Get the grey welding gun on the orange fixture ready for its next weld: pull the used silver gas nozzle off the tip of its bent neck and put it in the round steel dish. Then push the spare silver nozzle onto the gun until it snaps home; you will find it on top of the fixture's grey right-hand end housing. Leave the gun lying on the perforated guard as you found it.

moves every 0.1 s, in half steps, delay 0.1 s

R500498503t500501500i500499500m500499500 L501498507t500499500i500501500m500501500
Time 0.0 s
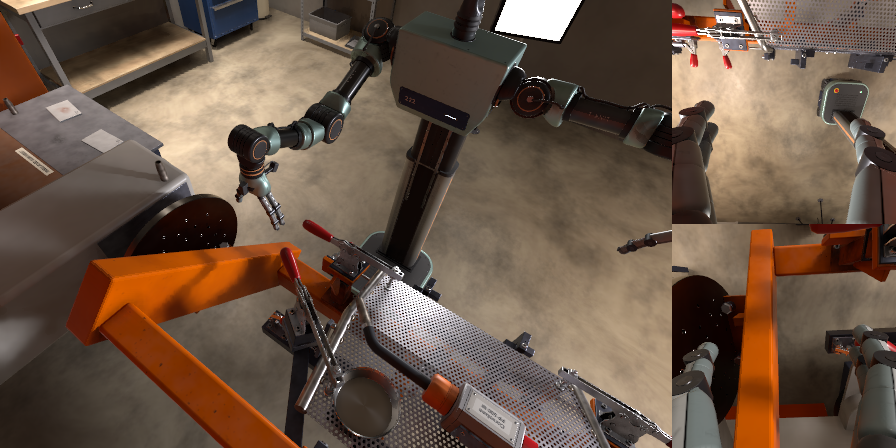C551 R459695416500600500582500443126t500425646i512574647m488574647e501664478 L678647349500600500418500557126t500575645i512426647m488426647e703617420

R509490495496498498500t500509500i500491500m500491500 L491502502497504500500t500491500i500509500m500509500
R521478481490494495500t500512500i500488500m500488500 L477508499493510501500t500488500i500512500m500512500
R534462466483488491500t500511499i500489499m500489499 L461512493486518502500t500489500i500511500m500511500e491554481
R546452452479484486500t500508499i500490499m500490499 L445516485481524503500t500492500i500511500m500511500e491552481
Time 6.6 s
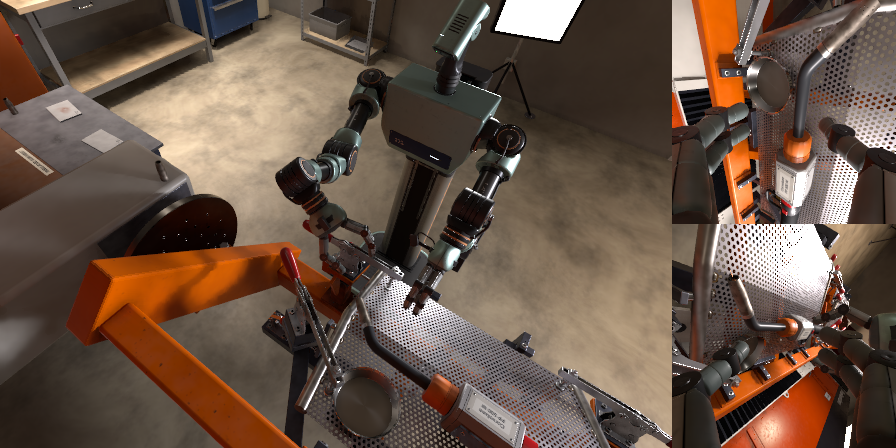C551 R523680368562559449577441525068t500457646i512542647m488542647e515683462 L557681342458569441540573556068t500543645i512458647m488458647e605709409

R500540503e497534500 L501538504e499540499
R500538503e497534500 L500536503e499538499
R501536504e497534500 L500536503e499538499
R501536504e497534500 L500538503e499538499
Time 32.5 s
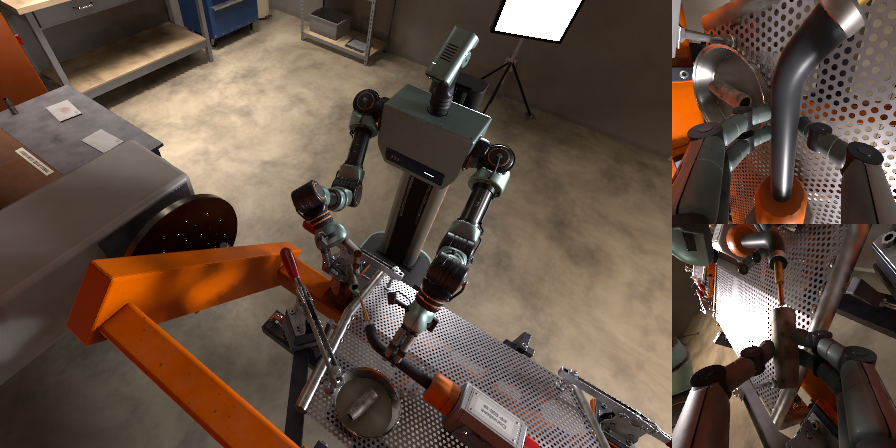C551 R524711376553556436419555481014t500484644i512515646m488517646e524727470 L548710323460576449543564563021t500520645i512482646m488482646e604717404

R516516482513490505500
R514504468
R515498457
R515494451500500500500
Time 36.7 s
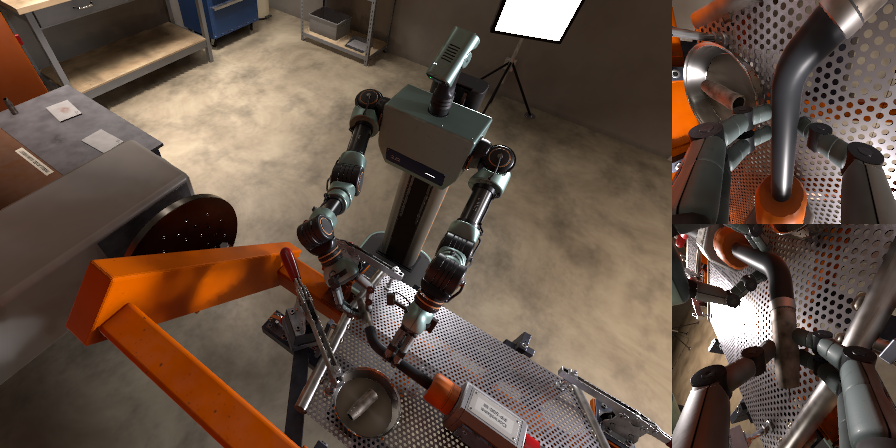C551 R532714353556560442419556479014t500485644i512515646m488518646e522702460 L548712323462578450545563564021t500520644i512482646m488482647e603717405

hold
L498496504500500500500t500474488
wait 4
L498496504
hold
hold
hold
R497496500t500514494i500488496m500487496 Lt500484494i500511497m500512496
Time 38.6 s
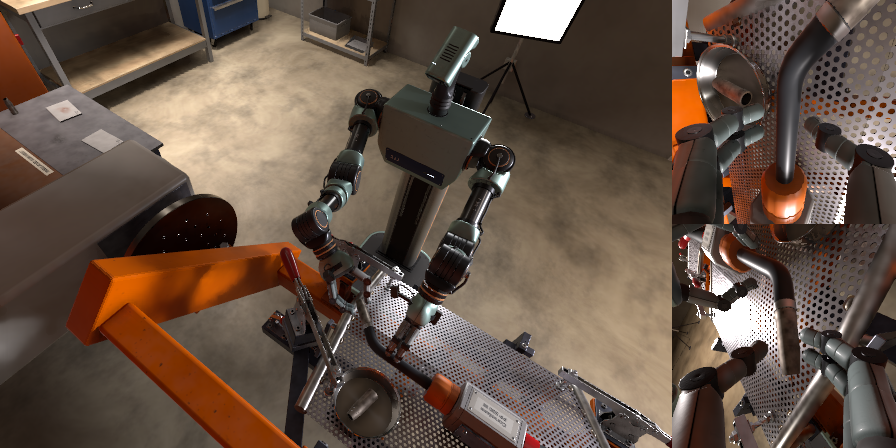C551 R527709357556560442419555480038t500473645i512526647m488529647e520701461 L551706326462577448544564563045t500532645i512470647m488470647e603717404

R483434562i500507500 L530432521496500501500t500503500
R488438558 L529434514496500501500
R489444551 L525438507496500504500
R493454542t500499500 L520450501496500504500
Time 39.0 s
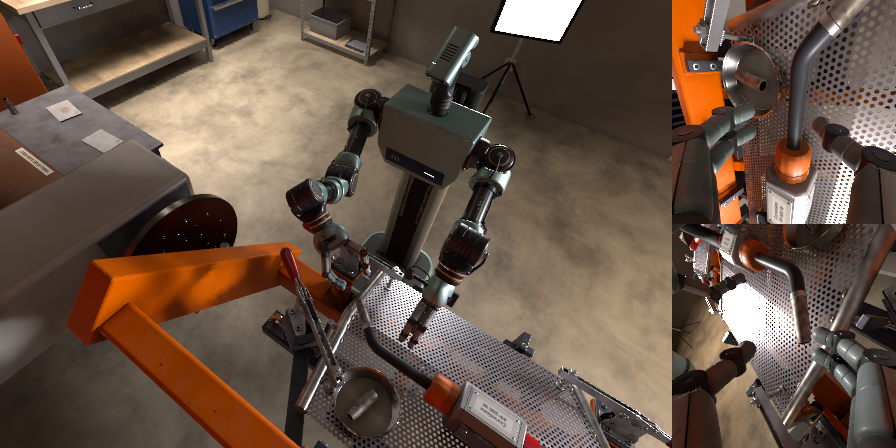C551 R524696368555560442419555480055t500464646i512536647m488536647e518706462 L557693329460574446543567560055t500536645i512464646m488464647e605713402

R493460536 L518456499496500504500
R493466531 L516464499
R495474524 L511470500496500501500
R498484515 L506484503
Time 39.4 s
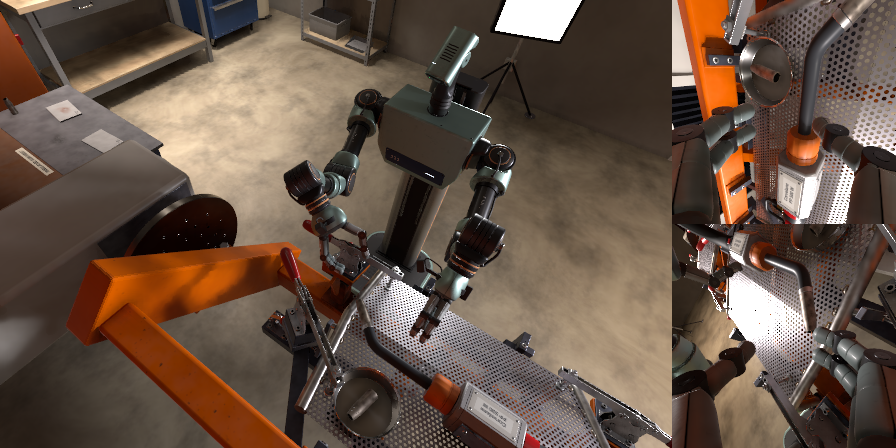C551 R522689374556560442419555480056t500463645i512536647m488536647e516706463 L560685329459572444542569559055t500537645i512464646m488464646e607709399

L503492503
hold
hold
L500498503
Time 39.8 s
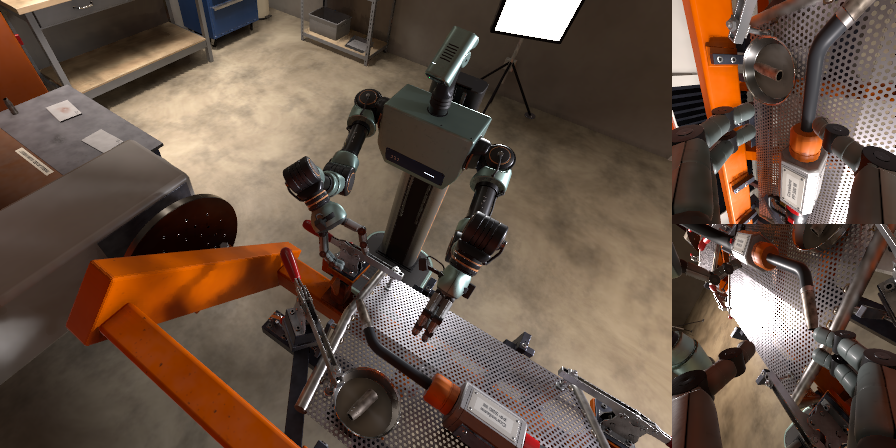C551 R522688375556560443419556480056t500463645i512536647m488536647e515705463 L560683329458571444542570558055t500537645i512464646m488464646e607708399

hold
hold
hold
hold
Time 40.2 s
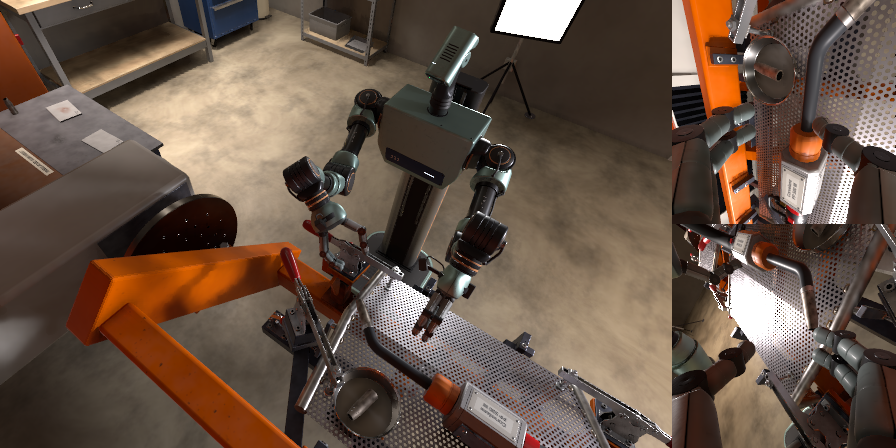C551 R522688375556560443419556479056t500463645i512536647m488536647e515705463 L560683329458571444542570558055t500537645i512464646m488464646e607708399

hold
hold
hold
hold
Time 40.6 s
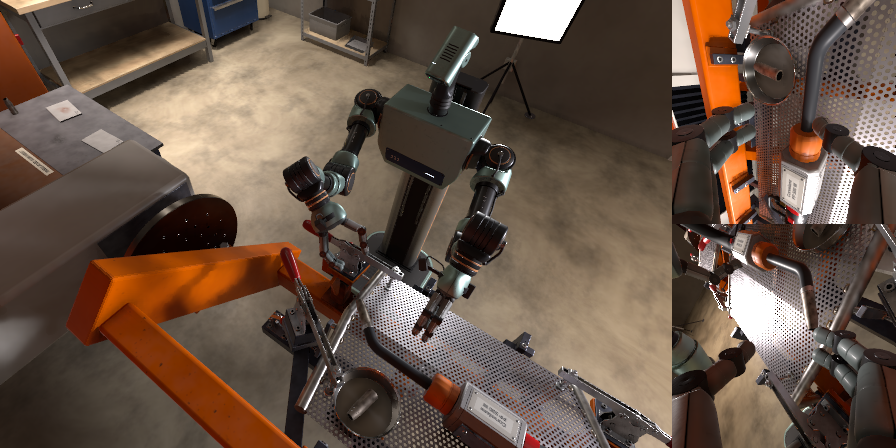C551 R522688375556560443419556479056t500463645i512536647m488536647e515705463 L560684329458571444542570558055t500537645i512464646m488464646e607708399

done
